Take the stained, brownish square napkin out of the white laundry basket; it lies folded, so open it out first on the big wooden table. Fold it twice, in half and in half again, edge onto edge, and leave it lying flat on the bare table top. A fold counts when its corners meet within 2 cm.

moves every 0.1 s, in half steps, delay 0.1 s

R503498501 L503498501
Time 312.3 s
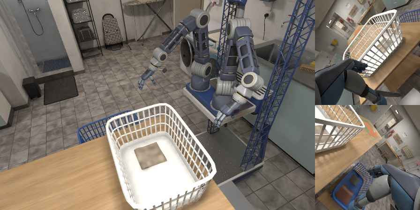C539 R470678519500600500409500459081t513490603i518589604m503590605r489590602e555590563 L567668422500600500591500541080t513510603i518411604m503411605r489410602e595589504

R503492501 L503492501
R501478502e500482500 L503480501e500482500
R501462502e500464500 L501462502e500464500
R503450501e501454502 L501450502e501454502
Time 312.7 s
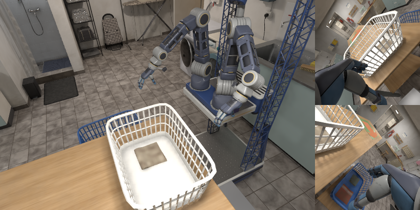C539 R470675519500600500409500459081t513490603i518589604m503590605r489590602e556588564 L567665422500600500591500541080t513510603i518411604m503411605r489410602e595588504

R504450502e504456502 L502448503e500456504
R502452503e501458502 L504452502e499458503
R503462501e496460498 L503464501e501458497
R501480502e494470494 L501480502e499470494
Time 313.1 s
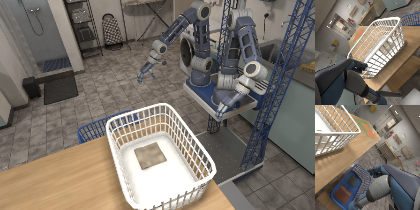C539 R470665519500600500409500459081t513490603i518589604m503590605r489590602e556579564 L568655422500600500591500541080t513510603i518411604m503411605r489410602e595578505

L501494502
hold
hold
hold
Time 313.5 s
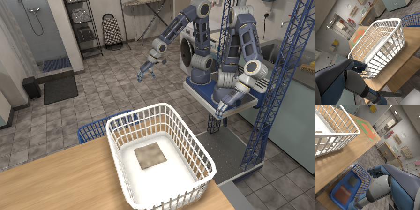C539 R470664519500600500409500459081t513490603i518589604m503590605r489590602e555575563 L567654422500600500591500541080t513510603i518411604m503411605r489410602e595574504

L478498495500510500500t500497501i500503501m500504500r500504500
L452498487500520500500t500489501i500512501m500512500r500512500
L428498481500528500500t500488501m500512500r500512500
L415498479498534501500t500488500i500511500m500512500r500512500
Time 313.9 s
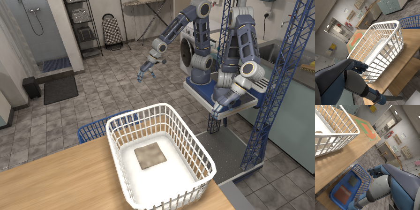C539 R470663519500600500409500459081t513490603i518589604m503590605r489590602e555575563 L560654420500600500595499532072t513504605i518419606m503418605r489418602e594575501

L409498481498536501500t500490500i500509500r500506500
L409498485501536502500t500490500i500506500r500506500
L410498487501536502500t500496500m500504500r500504500
L414498489500536500500t500488499i500505500m500504500
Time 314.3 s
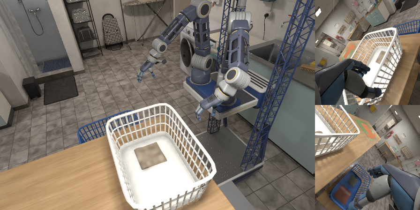C539 R470663519500600500409500459081t513490603i518589604m503590605r489590602e555575563 L543654416500600500600500509052t513492605i518429606m503427605r490426602e588577488

L416498492498536501500t502475495i500514499m500509499
L418502496498538501500t500502500i500500499m500501500r500501500
L416510500500538500500i500496500
L415520502501536502500i500492500
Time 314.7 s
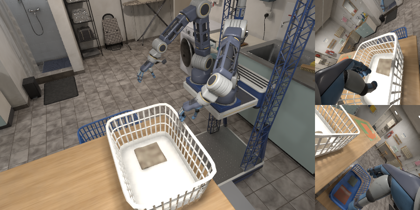C539 R470663519500600500409500459081t513490603i518589604m503590605r489590602e555575563 L524654414500600500598500482027t514476603i518438605m503433605r490429602e580581477

L414528505499536503500
L415534507498536501500
L417544510500536500500
L419552514500536500500t500501500
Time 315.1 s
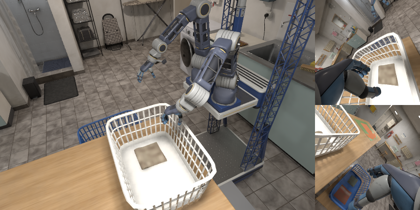C539 R470663519500600500409500459081t513490603i518589604m503590605r489590602e555575563 L505660415500600500590500456047t513490605i518430605m503430605r490430602e570589465

L426564517500536500500
L437574519498532501500
L460588522499526503500
L480598521500520500500
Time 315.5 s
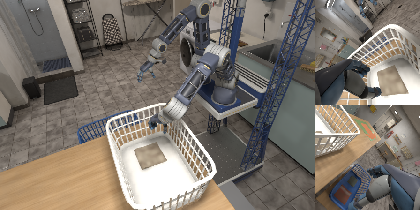C539 R470663519500600500409500459081t513490603i518589604m503590605r489590602e555575563 L488676419500600500573500432048t513491605i518430605m503430605r490430602e558601455

L493602519500516500500
L496602516500512500500
L497602511498508501500e472548477
L496602509498506501500e472550477
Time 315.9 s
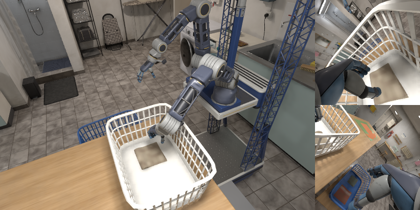C539 R470663519500600500409500459081t513490603i518589604m503590605r489590602e555575563 L486699422500600500565500424048t513491605i518430605m503430605r490430602e552611449

L500586507500504500500e479546477
L500568504e486540481
L501548502e490530487
L501534502
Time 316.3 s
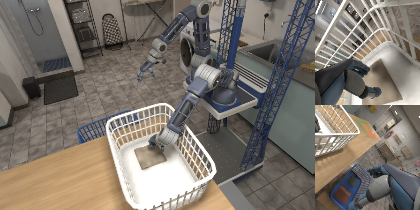C539 R470663519500600500409500459081t513490603i518589604m503590605r489590602e555575563 L485717423500600500564500423048t513491605i518430605m503430605r490430602e548621445

L501516502
hold
hold
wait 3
L504496502
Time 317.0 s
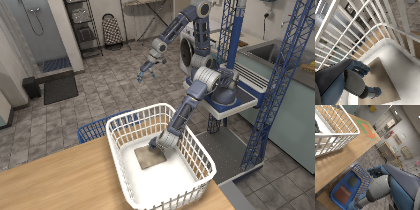C539 R470663519500600500409500459081t513490603i518589604m503590605r489590602e555575563 L485720423500600500564500423048t513491605i518430605m503430605r490430602e547623444

hold
hold
hold
L502524499
L500548496500502500500
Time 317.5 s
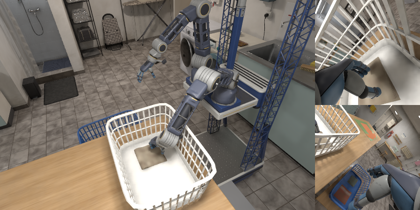C539 R470663519500600500409500459081t513490603i518589604m503590605r489590602e555575563 L485720423500600500564500423048t513491605i518430605m503430605r490430602e547623444

L500550496
L499536498
L500524500
L502516499499500503500
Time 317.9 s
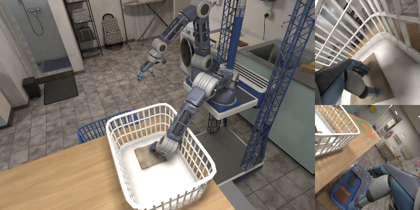C539 R470663519500600500409500459081t513490603i518589604m503590605r489590602e555575563 L485729422500600500563500422048t513491605i518430605m503430605r490430602e545630441

L502510499
L501506502
hold
hold
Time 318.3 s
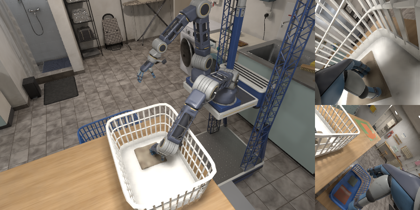C539 R470663519500600500409500459081t513490603i518589604m503590605r489590602e555575563 L485732422499600500563500422048t513491605i518430605m503430605r490430602e545632440

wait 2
Lt500495500i500505500m500505500r500505500
L499500503
L499500505i500505500m500505500r500505500
L499500505t500495500i500505500m500505500r500505500
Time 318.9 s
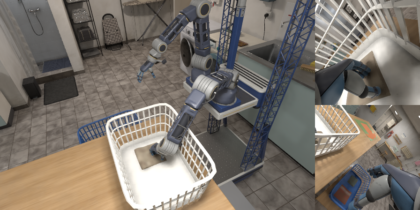C539 R470663519500600500409500459081t513490603i518589604m503590605r489590602e555575563 L485732422499600500563500422043t513490605i518433605m503434605r490433602e545632440

L499500505i500505500m500505500r500505500
L499500505t500495500m500505500r500505500
L499500505t500495500i500504500m500505500r500505500
L497502507t500495500i500504500m500505500r500505500
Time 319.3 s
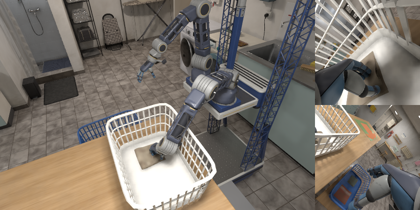C539 R470663519500600500409500459081t513490603i518589604m503590605r489590602e555575563 L484732423499600500563500422034t513486605i518439605m503440605r490440602e545632440

L497502507t500495500i500504500m500505500r500505500
L497502507t500494500i500505500m500505500r500505500
L499502505t500493500i500505500m500505500r500505500
L499502505t500492500i500505500m500505500r500505500
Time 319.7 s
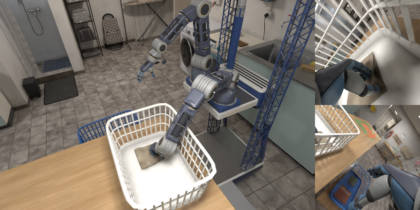C539 R470663519500600500409500459081t513490603i518589604m503590605r489590602e555575563 L483732424499600500563500422027t512484605i518443605m504446605r490446602e544632441

L500502507t501491499i500506500m500505500r500505500
L498502508t501491499i500506500m500505500r500505500
L497502507t501491499i500507500m500506500r500505500
L499502505t501493500i500507500m500506500r500506500
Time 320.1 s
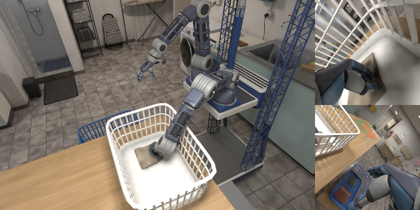C539 R470663519500600500409500459081t513490603i518589604m503590605r489590602e555575563 L482732425499600500563500422015t512478605i518448606m504452606r490452602e544632441

L499502505t500494500i500507500m500506500r500506500
L499502505t500493500i500508499m500506500r500506500
Lt500492499i500509498m500506499r500506500
Lt501492499i500508497
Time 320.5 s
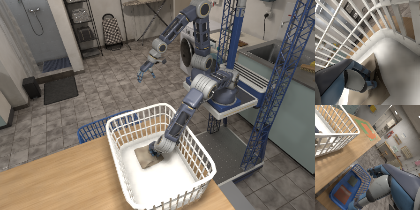C539 R470663519500600500409500459081t513490603i518589604m503590605r489590602e555575563 L482732426499600500563500422004t512473605i518454606m503459606r489459603e543632442

Lt501493498i499504499m500502499
Lt501489497i499504499m500503498
Lt501485495i499506498m501505497
L501498502
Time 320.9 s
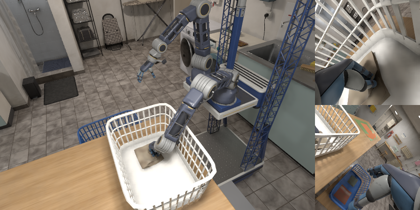C539 R470663519500600500409500459081t513490603i518589604m503590605r489590602e555575563 L482732426499600500563500422000t512472605i518458605m503460606r490462603e543632442

L501488502
L501476502m500505498
L501458502
L499444503
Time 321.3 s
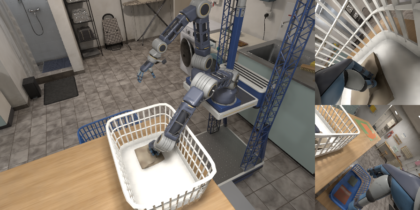C539 R470663519500600500409500459081t513490603i518589604m503590605r489590602e555575563 L481729426499600500563500422000t512471605i518459605m504460606r490462603e544630442

L499442503
L501452502
L501470502
hold
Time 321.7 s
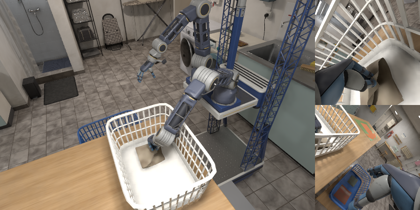C539 R470663519500600500409500459081t513490603i518589604m503590605r489590602e555575563 L481718426499600500563500422000t512471605i518458605m503459606r490462603e545623445

hold
hold
hold
hold
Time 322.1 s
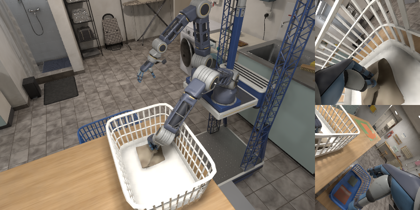C539 R470663519500600500409500459081t513490603i518589604m503590605r489590602e555575563 L481718426499600500563500422000t512471605i518458605m503459606r490462603e546623445

hold
hold
hold
hold
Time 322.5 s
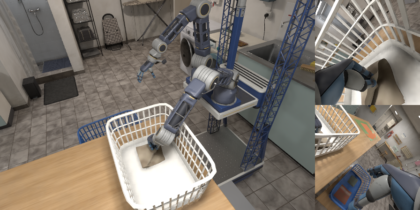C539 R470663519500600500409500459081t513490603i518589604m503590605r489590602e555575563 L481718426499600500563500422000t513471605i518458605m503459606r490462603e546623445

hold
hold
hold
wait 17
Rt500503501i500497501m500496500r500497500 L500470500
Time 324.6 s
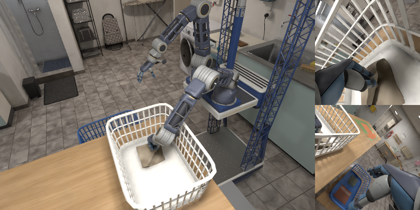C539 R470663519500600500409500459081t513490603i518589604m503590605r489590602e555575563 L481718426499600500563500422000t513471605i518458605m503460606r490462603e546623445

R503498501t500512501i500488501m500488500r500488500 L498440497501498497500
R504496500497500499500m500488500r500488500 L499414494499496498500
Rt500505501i500497500m500499500r500494500 L498400492500494500500
R505496501495500499500t501518500i500491500m500495500r500497500 L499392491500492500500
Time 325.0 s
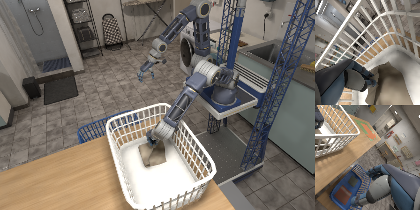C539 R470663518501600499409500459065t513500605i518578606m503579605r490579602e556575564 L481705425500600500564500424000t513471605i518458605m503460606r490462603e547617448

R506496499495500499500t500505500i500497500m500498500 L502392492502492499500
R506494499495500499500t501520499i500488500m500492500 L504392491502490499500
R508494498493500497500t500493499i500503500m500499500 L505392490500486500500
R514492496491498496500 L508392490501484502500e518460529
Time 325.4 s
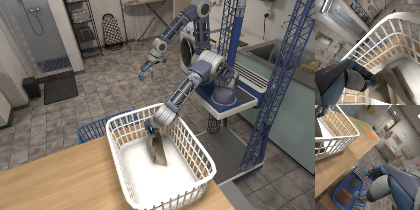C539 R471663518502600495409500459047t513514605i518570606m503575605r490577602e556575564 L480682423501600500570500428000t512471605i518458605m503459606r490462603e551608453

R518490491488498496500 L510392489501480502500
R522486489487496494500 L510392489502476503500
R525486487483496492500 L513392487502474503500
R529484482481496493500 L515392486503472505500
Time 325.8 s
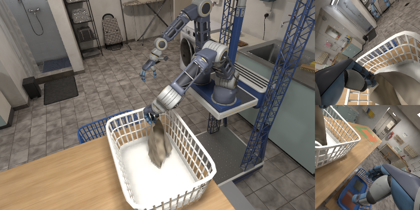C539 R475660515506599487410500457061t513503605i518576606m503576605r490577602e558574566 L482659420499600501580502441000t512471605i518458605m503459606r490462603e556599459

R531482481480496491500 L517394485503468505500
R534480479480494491500 L518394484503468505500
R534480479479494489500 L518394484503470505500
R535480477479496489500 L519394486502470508500
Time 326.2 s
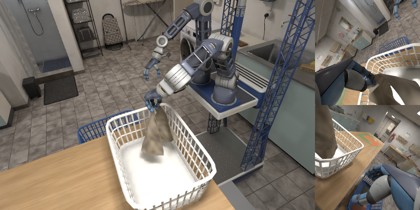C539 R481657511512596475411499454061t513503604i518576606m503576605r490577602e561574569 L485639417495600503590506458000t512471605i518458605m503459606r490462603e562593464

R535480477479496489500 L522396487502472508500
R535480477479496489500 L530396489501474506500
R534480475479496489500 L535398493501474506500
R537478473478494487500 L542400496501476509500
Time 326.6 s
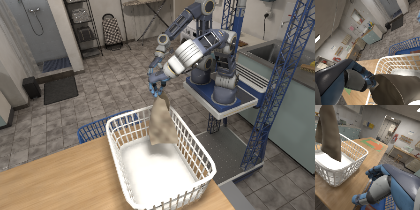C539 R488653505521590461412499452061t513503604i518576606m503576605r490577602e564574571 L489617414490599503597511478000t512471605i518458605m503460606r490462603e566589467

R540478469477494486500 L549402496501476509500
R544476464477496486500 L558406495501474509500
R550476458475496485500 L567416499501474509500
R557476451472494484500 L583438501501474509500
